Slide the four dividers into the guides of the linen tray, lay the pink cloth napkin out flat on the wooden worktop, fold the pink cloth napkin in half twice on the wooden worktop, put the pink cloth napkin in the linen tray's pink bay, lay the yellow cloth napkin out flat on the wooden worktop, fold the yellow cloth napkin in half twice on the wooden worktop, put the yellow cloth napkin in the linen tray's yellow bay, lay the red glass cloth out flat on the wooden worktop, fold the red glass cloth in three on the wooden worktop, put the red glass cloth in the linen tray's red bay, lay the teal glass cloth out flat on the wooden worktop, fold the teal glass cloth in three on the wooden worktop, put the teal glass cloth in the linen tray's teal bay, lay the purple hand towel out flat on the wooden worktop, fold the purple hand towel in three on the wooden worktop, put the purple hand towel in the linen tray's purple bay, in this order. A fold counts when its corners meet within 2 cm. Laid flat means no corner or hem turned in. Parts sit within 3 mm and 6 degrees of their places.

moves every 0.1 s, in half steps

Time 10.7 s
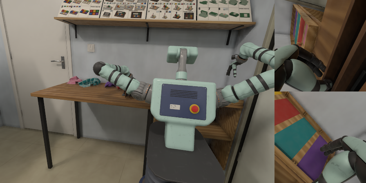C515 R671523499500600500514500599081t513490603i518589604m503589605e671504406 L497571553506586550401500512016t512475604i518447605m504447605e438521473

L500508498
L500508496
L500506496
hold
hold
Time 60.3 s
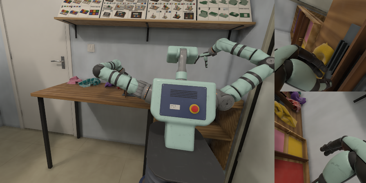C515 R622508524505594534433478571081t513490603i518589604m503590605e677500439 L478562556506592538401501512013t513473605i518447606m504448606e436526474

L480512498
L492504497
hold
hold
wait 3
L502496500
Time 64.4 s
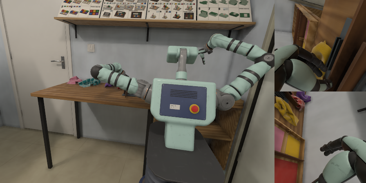C515 R614503519519589540429484568081t513490603i518589604m503590605e672495440 L480565555506586550401500512016t512475605i518446606m503446605e435527469

R485486490505500493500e489492507 L510508497504500500500
R491492493 L506504497
R498496496
hold
hold
hold
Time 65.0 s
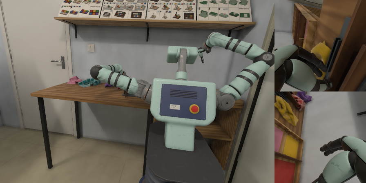C515 R611501518522587543428485568081t513490603i518589604m503590605e671494441 L482567555507584553401500512016t512475605i518446606m503446605e434527468

hold
R504498498
R506498497
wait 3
L502498498
L502502498
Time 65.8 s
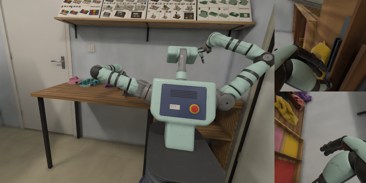C515 R612501518522587543428485568081t513490603i518589604m503590605e671494441 L482567555507584553401500512016t512475605i518446606m503446605e434527468

L504506498
L504508498
L502508498
L502508498
L502508498
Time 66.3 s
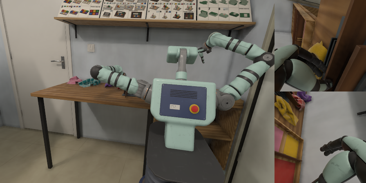C515 R612501518522587543428485568081t513490603i518589604m503590605e671494441 L483570555507585553401500512016t512475605i518446606m503446605e434527468

L500508498
L500508498
L502508498
L502508498
hold
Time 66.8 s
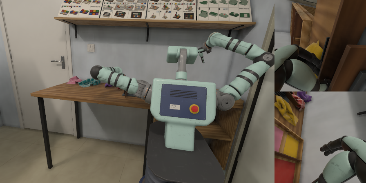C515 R612501518522587543428485568081t513490603i518589604m503590605e671494441 L483573555507585553401500512016t512475605i518446606m503446605e434527468

hold
hold
Lt500495500i500507500m500505500
hold
Lt500495500i500508500m500506500
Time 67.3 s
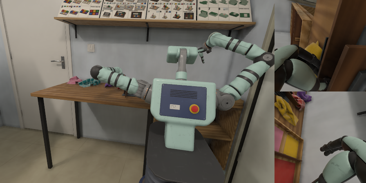C515 R612501518522587543428485568081t513490603i518589604m503590605e671494441 L483574555507585553401500512008t513471605i518451606m503450606e434527468

Lt500495500i500508499m500506500
Lt500495500m500506500
Lt500498499i499504499m500501499
Lt501492497i499506498m500501498
Lt502486495i499509497m500502498
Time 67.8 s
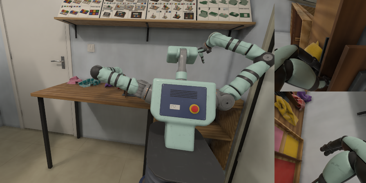C515 R612501518522587543428485568081t513490603i518589604m503590605e671494441 L483574555507585553401500512003t512470605i518455606m503454605e434527468

Lt502484494i499511496m500504498
hold
Lm501505498
hold
hold
L502488496
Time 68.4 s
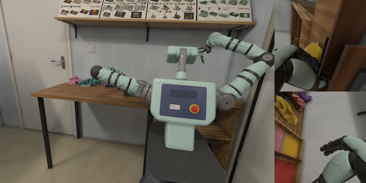C515 R612501518522587543428485568081t513490603i518589604m503590605e671494441 L483574555507585553401500512001t513469605i519456606m504454605e434527469

L502480496
L504474498
L506470497
L510466497
L514460496
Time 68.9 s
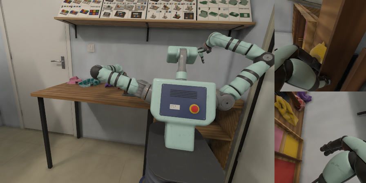C515 R612501518522587543428485568081t513490603i518589604m503590605e671494441 L484567555507585553401500512001t513469605i519456606m504454605e435527468

L518458496
L522460495
L522464495
L516470496
L510482497
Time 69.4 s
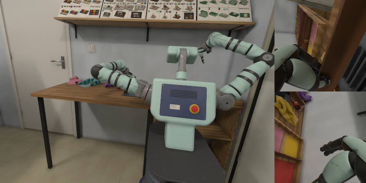C515 R612501518522587543428485568081t513490603i518589604m503590605e671494441 L489558554507585553401500512001t513469605i519456606m504454605e435526470

L504492498
hold
hold
B500499496
B501496484
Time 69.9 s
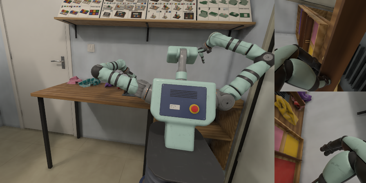C515 R613501518523587543429485569081t513490603i518589604m503590605e671494440 L491558555508584553401501513001t513469605i519456606m504454605e435526470

B503492467
R508498499500500500500 B504489453
B504486442
R503498496 B504484436
B504484435
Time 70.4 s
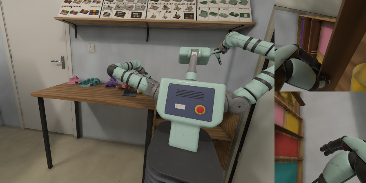C515 R641501505531587537444485582081t513490603i518589604m503590605e681494419 L529557566518585550406500533001t513469605i519456606m504454605e455526493

B504485440
B504488449
B503491462
B501495479
hold
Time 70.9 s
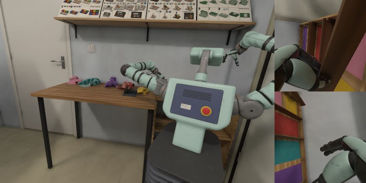C515 R660501493536587532456485589081t513490603i518589604m503590605e687494399 L557557569525585547411500546001t513469605i519456606m504454605e476526509

hold
hold
Lt503485494i498511495m499504498
hold
hold
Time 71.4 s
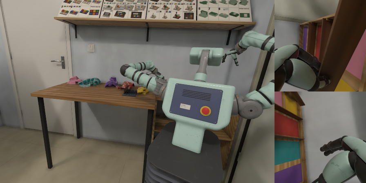C515 R659501493536587532456485589081t513490603i518589604m503590605e687494399 L557557569525585547411500546001t513469604i520456606m503454605e476526509

hold
hold
L522496497500498500500
L548496496500496500500
L566496494500494500500
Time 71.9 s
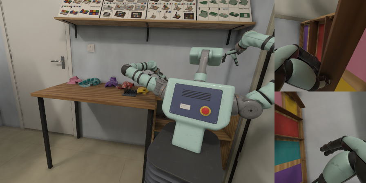C515 R659501493536587532456485589081t513490603i518589604m503590605e687494399 L563557569524585548410500544001t513469604i520456606m503454605e478526512

L578496493502492500500
L586494492502492500500
L588494493502492498500
L588496493502492498500
L588496493502492498500
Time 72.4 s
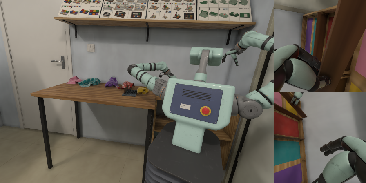C515 R659501493536587532456485589081t513490603i518589604m503590605e687494399 L587557568520584550407500537001t513469604i520456606m503454605e489526526

L592494493502492498500e569494552
L591494489502492500500
L589492489502492500500
L588492491502492498500
L589496489502492498500
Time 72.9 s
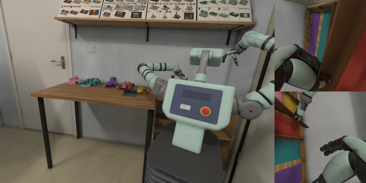C515 R659501493536587532456485589081t513490603i518589604m503590605e687495400 L611557567516584552405500530001t513469604i520456606m503454605e509524538

L589496487502492500500
L589496489502492500500
L590494491502492498500
L588494491502492498500
L588496493502490498500
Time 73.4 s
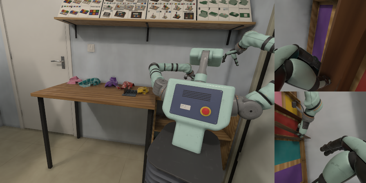C515 R659501493536587532456485589081t513490603i518589604m503590605e687495400 L634557565513584553403500523001t513469604i520456606m503454605e533522544

L590496493504490498500e597494498
L590496491504492500500e598492490
L588494491502492500500
L586496494502492498500
L582498496502492498500
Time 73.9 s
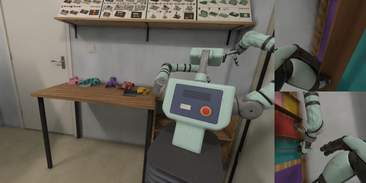C515 R659501493536587532456485589081t513490603i518589604m503590605e687494399 L661557563508583554401500514001t513469604i520457606m503454605e559521541

L574498495502492498500
L560502495
L546506495
L536508496502498498500
L528510497
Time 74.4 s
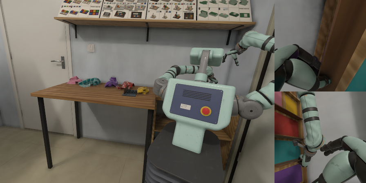C515 R659501493536587532456485589081t513490603i518589604m503590605e687494399 L675559562506583555401500511001t513469604i520457606m503454605e576524535

L524510497502500500500
L522510497
L518508496t502485495i497512495m501505498
L512506497
L504502498
